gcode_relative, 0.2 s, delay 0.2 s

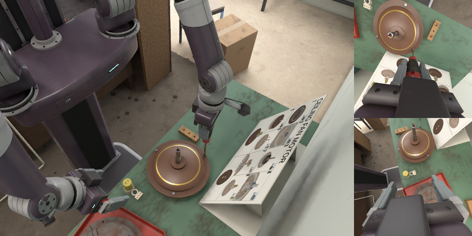R 374 -179 205, 4 57 -82, 100 -7 0, 94. L 463 125 201, -1 0 -100, -19 98 0, 33. Base. Camera 679 -282 865, -38 47 -80, 78 63 0

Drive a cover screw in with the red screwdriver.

T1 G91 G1 X-0.5 Y0.0 Z0.2
T2 G91 G1 X-0.1 Y0.3 Z0.4 A0.0 B0.0 C0.0 S23.4
